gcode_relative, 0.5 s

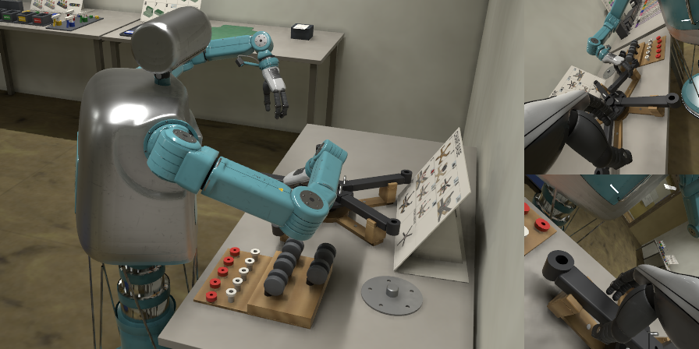R 447 0 94, 16 14 -98, -64 77 1, 54, tips 15 12 124, 24 81 125, 6 81 126. L 473 350 244, 0 0 -100, -26 97 0, 55, tips 15 -12 125, 24 -82 126, 6 -82 126. Base. Camera -55 -1386 941, 24 86 -46, 96 -26 2

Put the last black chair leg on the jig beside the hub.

T1 G91 G1 X0.4 Y0.3 Z0.0 A0.3 B-0.2 C-0.1 S41.3
T1 M100 (thumb) -0.2 7.0 0.0
T1 M100 (index) -0.1 -4.8 0.0
T1 M100 (middle) 0.0 -4.4 -0.1
